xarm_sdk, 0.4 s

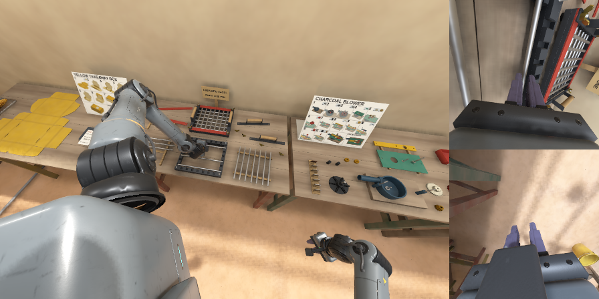R 554 -129 875, 0 0 -100, 0 -100 0, 24. L 257 592 860, 33 55 -77, 41 65 64, 13. Base. Head 68 60. Camera 185 62 1709, 19 46 -87, 93 -37 0
right.set_servo_cartesian([554.3, -129.3, 874.5, 179.7, -0.1, 0.0])
right.set_gripper_position(216)
left.set_servo_cartesian([256.7, 592.2, 860.2, 140.2, -0.6, 147.9])
left.set_gripper_position(118)
base.move(0.0, 0.0, 0.0)
head.move(68.0, 60.1)

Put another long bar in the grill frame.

right.set_servo_cartesian([554.4, -129.2, 874.6, 179.7, -0.1, 0.0])
left.set_servo_cartesian([238.2, 596.4, 902.4, 142.0, -0.6, 147.8])
left.set_gripper_position(144)
